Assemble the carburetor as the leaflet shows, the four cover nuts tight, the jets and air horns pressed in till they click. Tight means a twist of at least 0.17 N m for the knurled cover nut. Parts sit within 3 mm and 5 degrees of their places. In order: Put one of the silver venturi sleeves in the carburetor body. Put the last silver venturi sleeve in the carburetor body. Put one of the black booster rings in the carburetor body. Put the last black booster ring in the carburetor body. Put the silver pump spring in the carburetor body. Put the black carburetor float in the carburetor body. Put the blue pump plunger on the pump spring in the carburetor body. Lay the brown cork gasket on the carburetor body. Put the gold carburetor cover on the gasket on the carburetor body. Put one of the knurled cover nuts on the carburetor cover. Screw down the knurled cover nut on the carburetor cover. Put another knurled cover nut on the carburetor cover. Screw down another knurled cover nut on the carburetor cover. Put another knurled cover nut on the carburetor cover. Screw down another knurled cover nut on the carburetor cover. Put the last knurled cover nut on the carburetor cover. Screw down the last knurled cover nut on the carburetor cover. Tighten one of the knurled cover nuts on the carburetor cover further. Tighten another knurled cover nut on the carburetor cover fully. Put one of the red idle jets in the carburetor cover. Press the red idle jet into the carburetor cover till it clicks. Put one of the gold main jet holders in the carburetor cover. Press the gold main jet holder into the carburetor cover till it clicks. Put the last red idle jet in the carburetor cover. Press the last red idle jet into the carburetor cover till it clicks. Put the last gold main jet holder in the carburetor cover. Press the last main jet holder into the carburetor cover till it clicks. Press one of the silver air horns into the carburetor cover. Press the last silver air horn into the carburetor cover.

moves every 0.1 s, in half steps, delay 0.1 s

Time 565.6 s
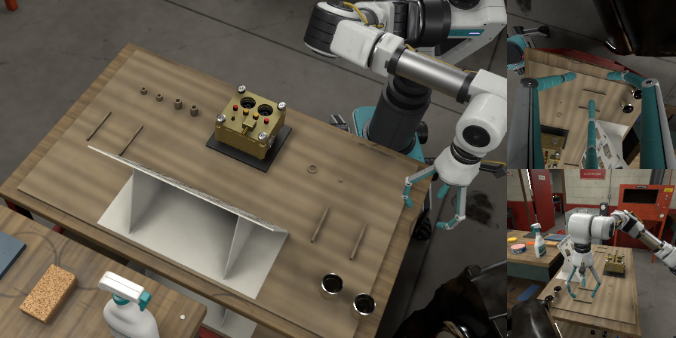C556 R609764399501600503436503423071t500458700i537521700m464521699e554705473

R389550435
R392552437e479546487
R394552437e489538485
R398552437
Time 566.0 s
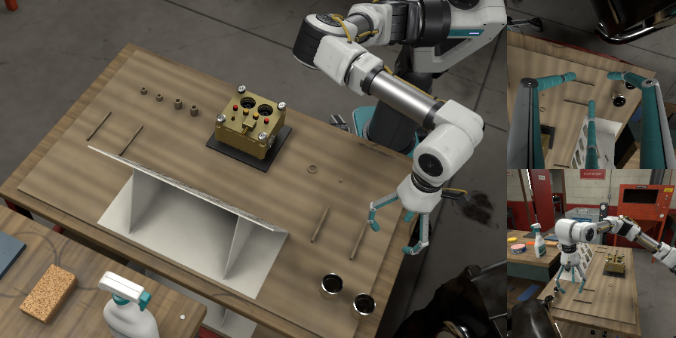C556 R592772389501600503436503423071t500458700i537521700m464521699e550712471

R398552437
R400554441
R406554446
R415552454
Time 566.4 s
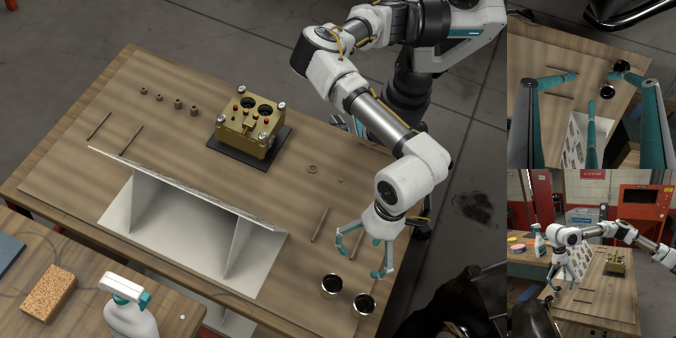C556 R575781378501600503436503423071t500458700i537521700m464521699e550718468

R429548463
R444544470
R463538480e511524481
R479532489
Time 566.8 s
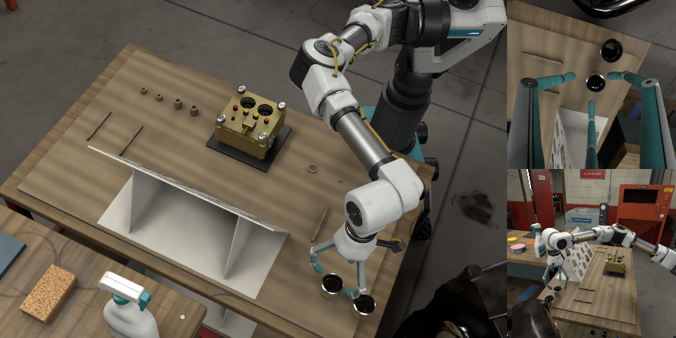C556 R565789373501600503436503423071t500458700i537521700m464521699e551723465

R492520499
hold
hold
hold
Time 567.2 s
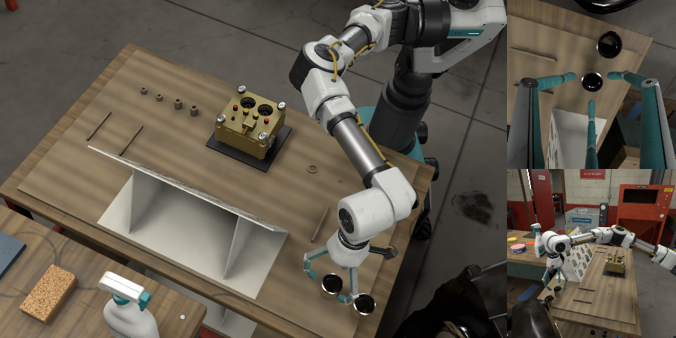C556 R564792372501600502436502423071t500458700i537521700m464521699e551724465

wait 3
R502504500
R502510500500498500500
R504520500
R504524500t500503500i497498500m502498500
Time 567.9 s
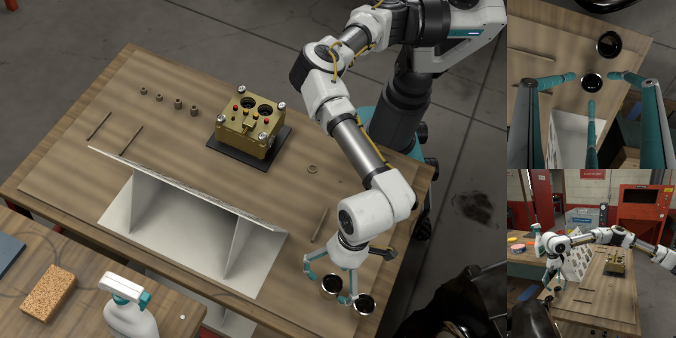C556 R564794372501600502436502423071t500458700i537521700m464521699e551725465

R502526502t500505500i496497500m504497500
R500526502t500505500i495497500
R500520504t500505500i495497500m504498500
R502510504t500505500i495498500m504498500
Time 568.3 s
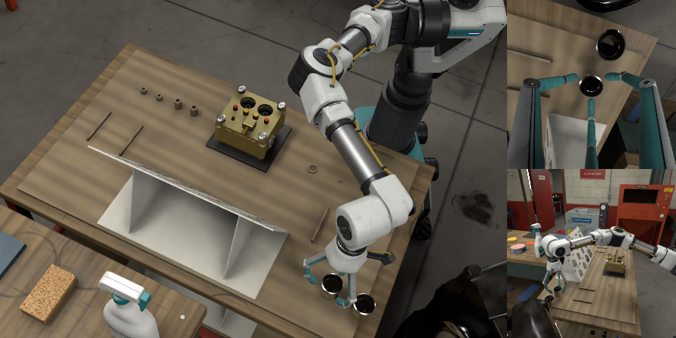C556 R564798371501600503437502423060t500464700i531518700m468518699e550727464

Rt500501500i499500500m501500500
Rt500505499i493496499m506496499
Rt500503500i498498500m502499500
Rt500507500i494496500m506497500
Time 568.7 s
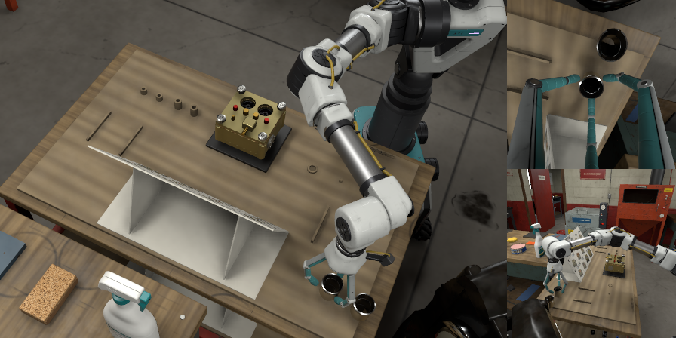C556 R564799371501600502437502423048t500469699i526515699m473516699e550727465

Rt500510500i496498500m509495500
Rt500505500i495498500m509495500
Rt500501500i499499500m500499500
Rt500507498i490494497m507496497
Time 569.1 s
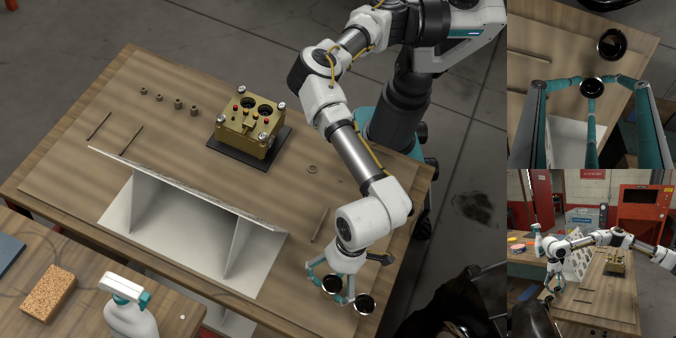C556 R564799371501600502437502423041t500473700i524514700m477513700e550727465

Rt500514496i482489494m515491495
Rt500518494i478487492m521488493
Rt500517495
Ri480486493
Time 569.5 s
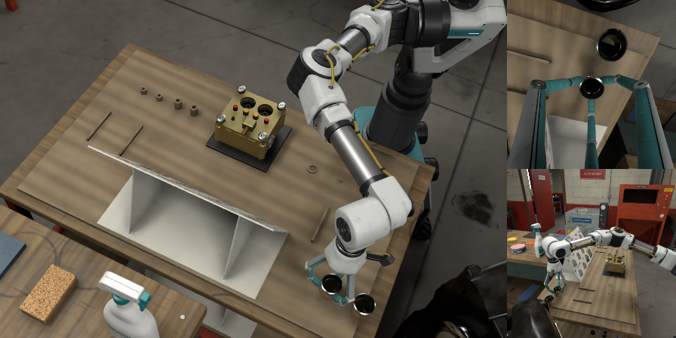C556 R564799371501600502437502423038t500476699i522514699m478513699e550727465

Rt500515496m521488493
hold
hold
hold
hold
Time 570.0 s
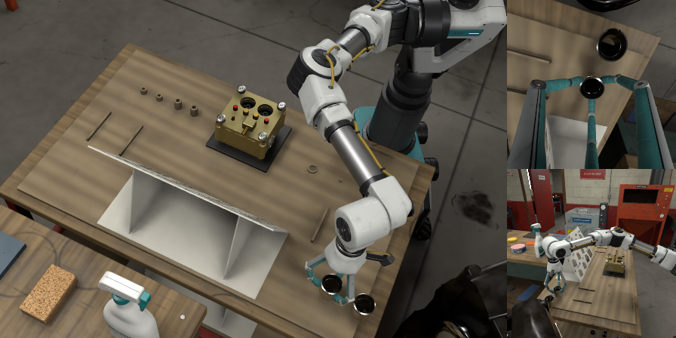C556 R564799371501600502437502423038t500475699i522514699m478513699e550727465

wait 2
R504490502
R504476502498500500500e504516494
R504456504e504520496
R502438506e508522497
R500428506498500500500e518512493
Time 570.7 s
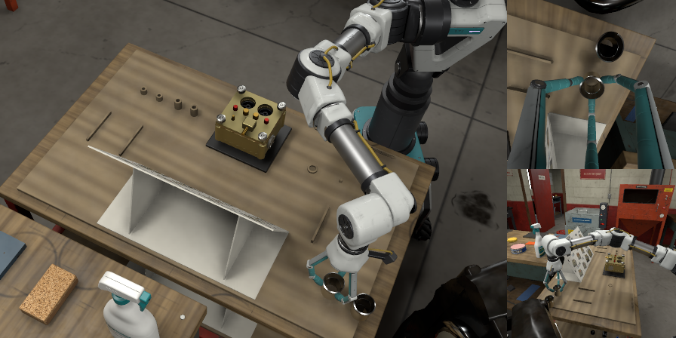C556 R564793371501600501437502423038t500475699i523514699m478513699e549728465

R502436504e526502494
R502442504e530492494
R502446504e534486494
R500450504e536482494
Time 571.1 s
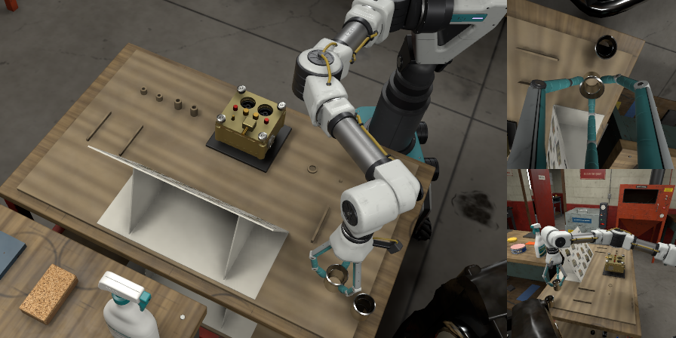C556 R564783371501600501437501423038t500475699i523514699m478513699e552727465

R502452502e538480493
R502454504e538480493
R502454504e542476493
R502448504e548472493
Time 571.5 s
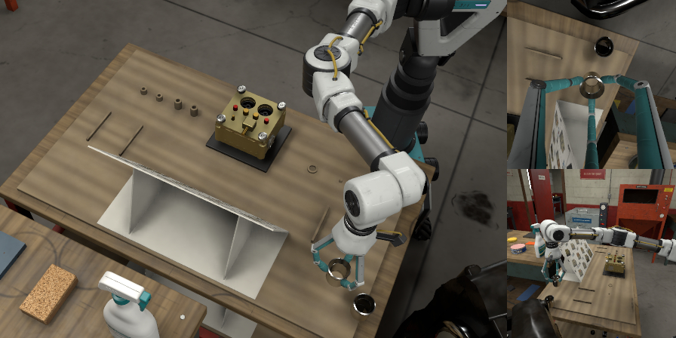C556 R564776371501600501437502423038t500475699i523514699m478513699e557723464

R502446504e555468490
R504448504e563468488
R504460504e567468488
R504476504502500500500e563482486
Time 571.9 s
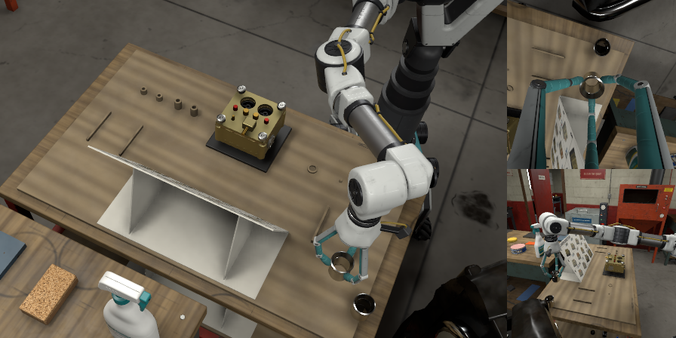C556 R564768371501600501437502423038t500475699i523514699m478513699e565718463

R502490504e549494489
Re533504490
R502498504
hold
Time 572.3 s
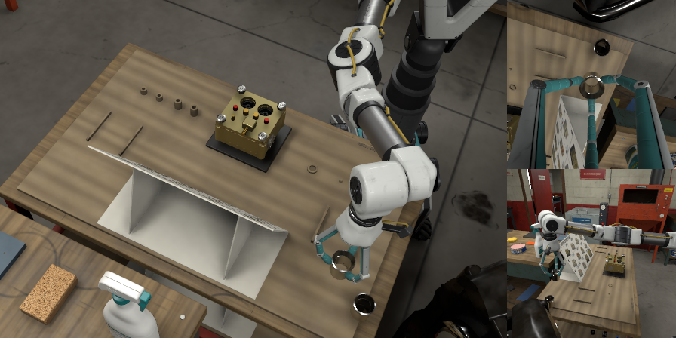C556 R564768371502600502437503423038t500475699i523514699m478513699e570718462

hold
hold
hold
R496486524
R487476545500498500500
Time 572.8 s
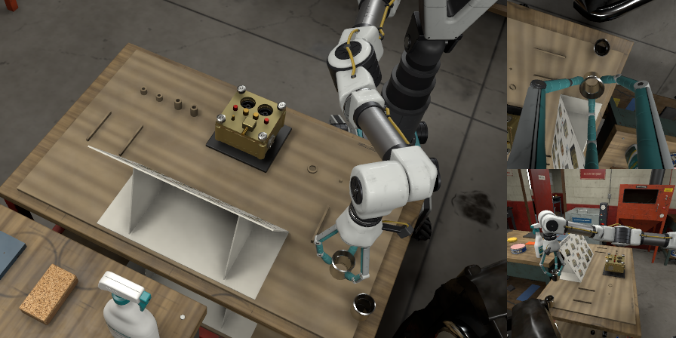C556 R564767371501600502437503423038t500475699i523514699m478513699e569719462

R471470576500496500500e395524551
R461470601500496500500e367514577
R454476623500496500500e356516594
R451480638500496500500e362516601
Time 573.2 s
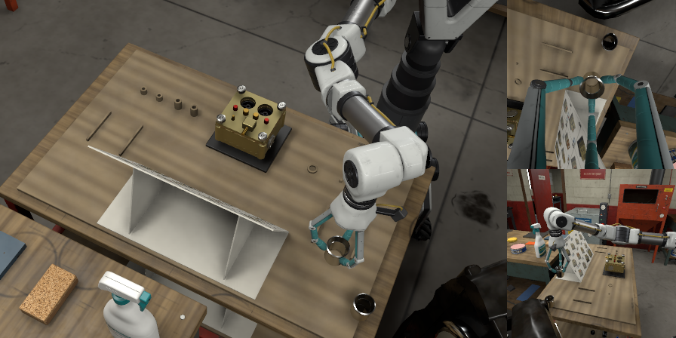C556 R559764382501600501438502422038t500475699i523513699m478513699e549722473

R450484646502494500500e375520609
R448484648e387516614
R446488650502494498500e396510619
R446490650e404500625
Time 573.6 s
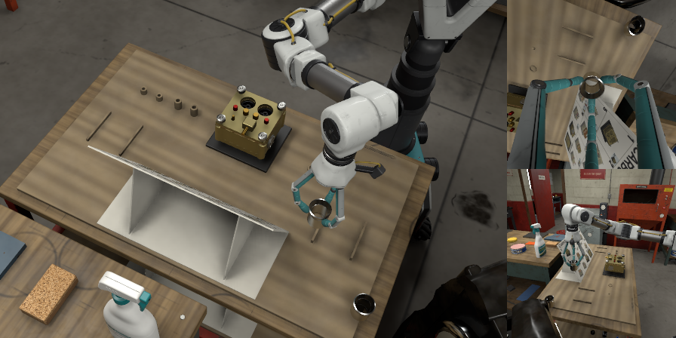C556 R551762404500600501440501420038t500475699i523513699m478513699e529725491

R446492650502494498500
R446492648
R446492648502494500500
R444496648t500514496i479486492m522489492
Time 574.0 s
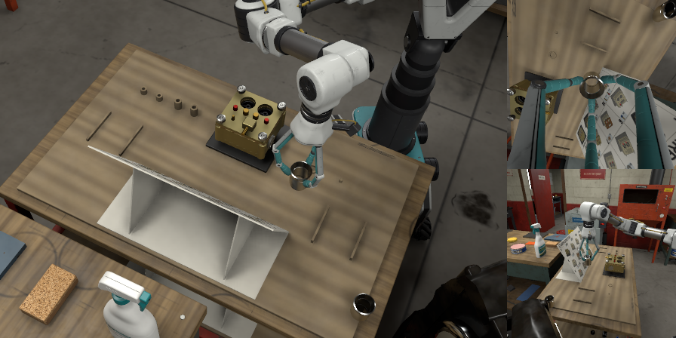C556 R542761427501600501442501418038t500475699i523513699m478513699e515724513

R446498648504496500500
R448500646504496500500
R449502644502494500500
R449504644
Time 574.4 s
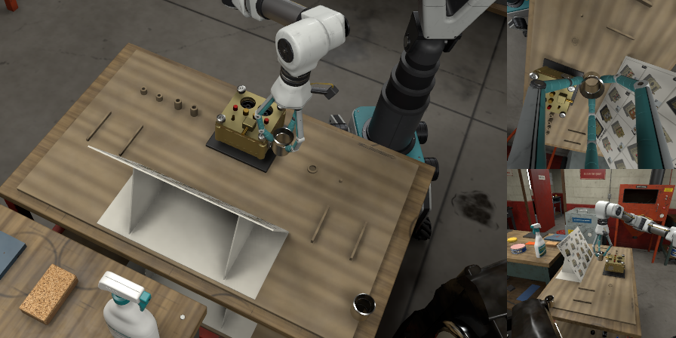C556 R533761450500600502444501417038t500475699i523513699m479513699e508719538

R449506642502494500500m520489493
R451508640e507464660
R452512629502496498500e516470649
R458516619500496498500e523478637
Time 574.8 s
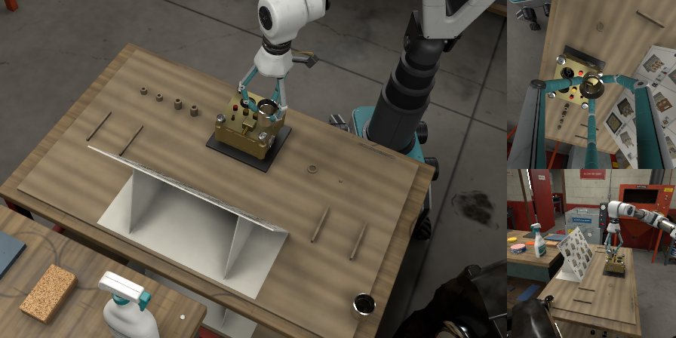C556 R524763472500600502447502415038t500475699i523513699m479513699e508712564

R463522603500494500500
R472526584
R482528557502496500500
R488528533
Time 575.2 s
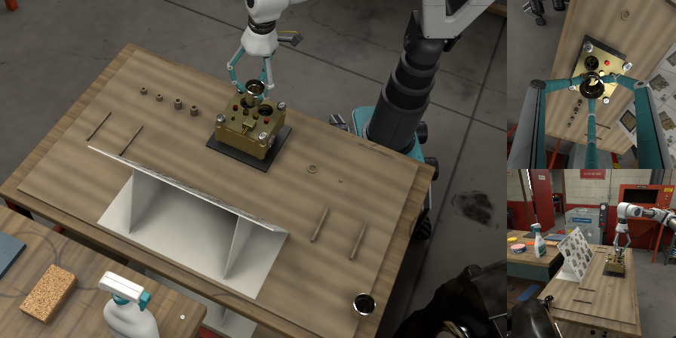C556 R518767487500600502449501414038t500475699i523513699m479513699e512710580

R495520516502498500500i478488493m520488493
hold
R500502504
hold
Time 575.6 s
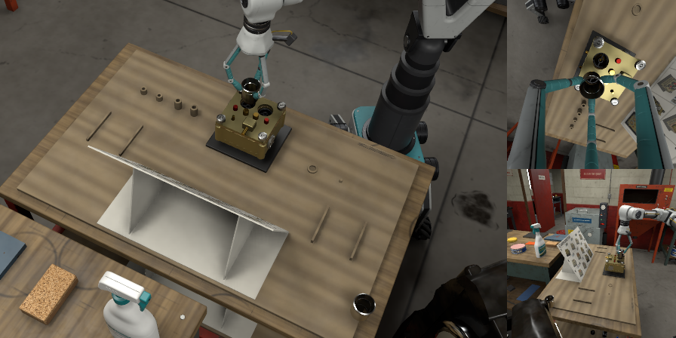C556 R517770490500600503450502413038t500475699i523513699m478513699e512709582

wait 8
R502498500
hold
hold
hold
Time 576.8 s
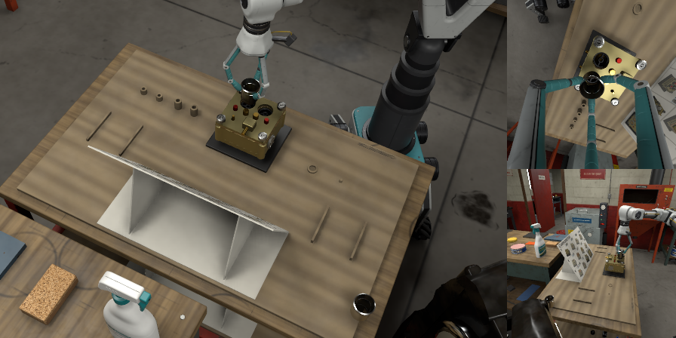C556 R517771490500600503450502413038t500475699i523513699m478513699e512709582

hold
R502498502498500500500
R500502500496500498500
R498504500
R500506500
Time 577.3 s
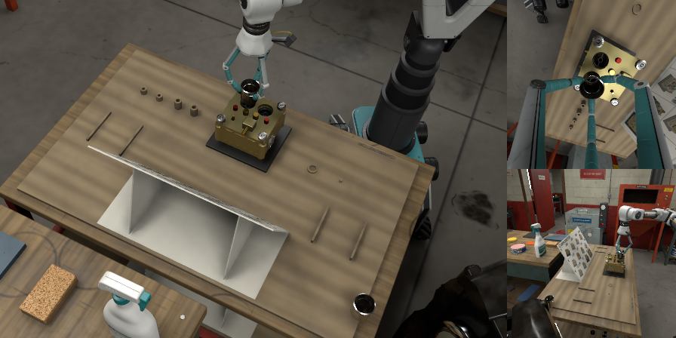C556 R516771490501600501450502413038t500475699i523513699m478513699e513709583

R500508500498500500500
R502510502
R504510502
R504510502
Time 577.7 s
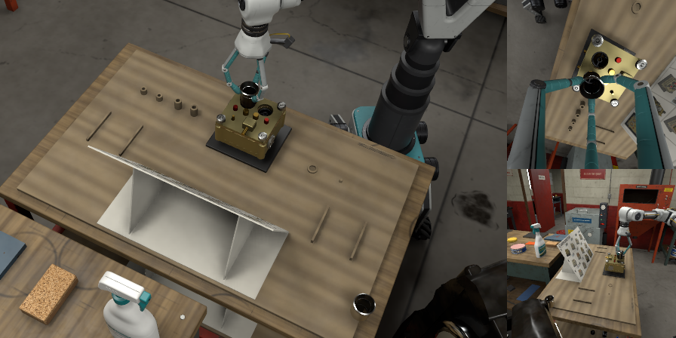C556 R516773489501600501450501413038t500475699i523513699m478513699e513709583

R504510502
R502510502
R502510504
R504514502
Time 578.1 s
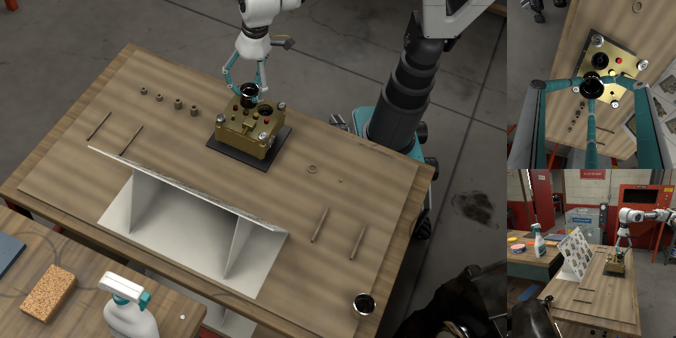C556 R516774489501600500450501413036t500476698i522512699m479512698e513709584

R504514502
R502498500500500500500
hold
R502498500
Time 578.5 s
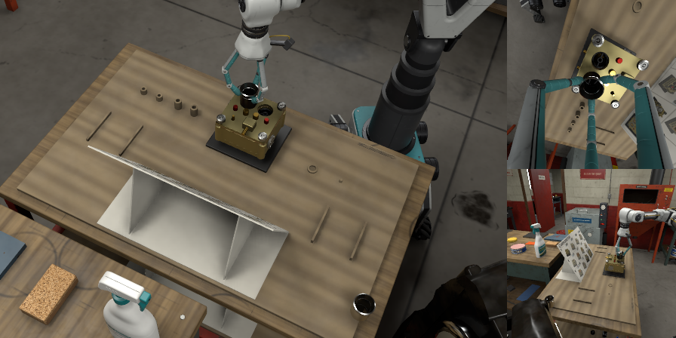C556 R516774489501600500450500413037t500475698i522513699m478513698e513709584

hold
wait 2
R504498502
R504496502
R504490502
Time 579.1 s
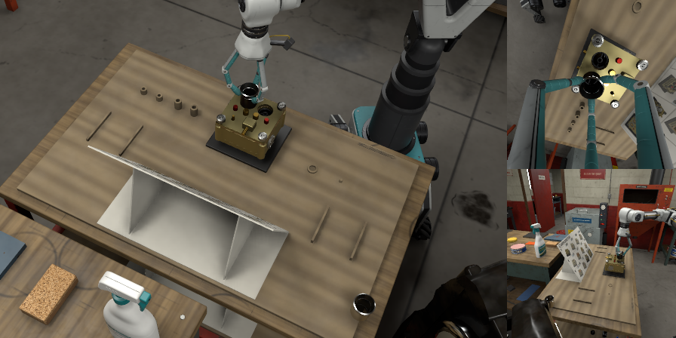C556 R516774489501600500450500413037t500475698i522513699m478513698e513709584

R504488502502500500500
R502486502
R500490502504500500500
R500498502
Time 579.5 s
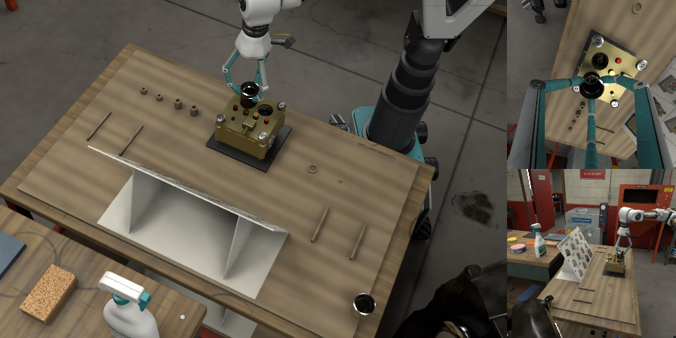C556 R516773490501600501450501413037t500475698i522513699m478513698e513709583

R500504502t500514497i479487492m521490493
R502508502
R502510502
R502510504
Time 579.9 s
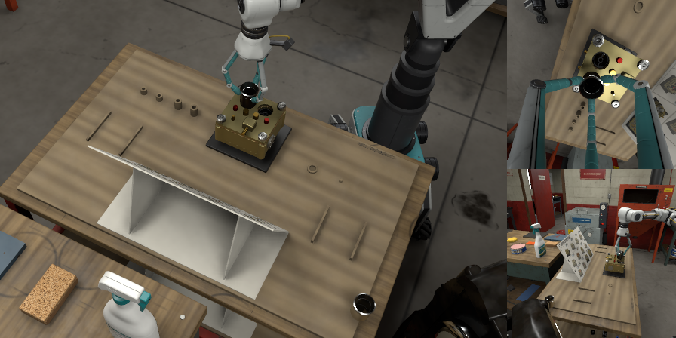C556 R516774490501600502450502413035t500476699i521511698m480512698e513708583

R502510504t500514497
R502510504i480489493
R504510502m519489493
R504508502m519489494
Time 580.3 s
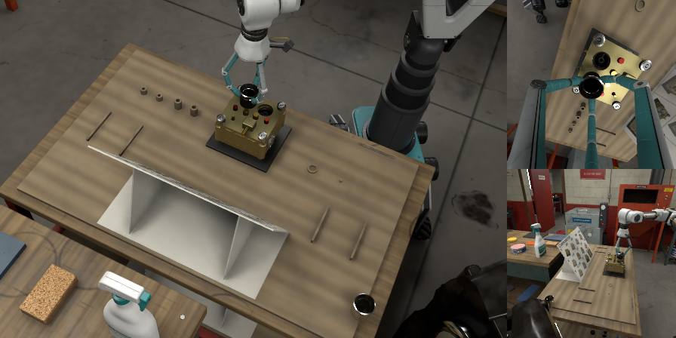C556 R516776490501600502450502413037t500475699i522512699m479513698e513708583

hold
hold
R502498502500500500500m520487493
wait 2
R502498502
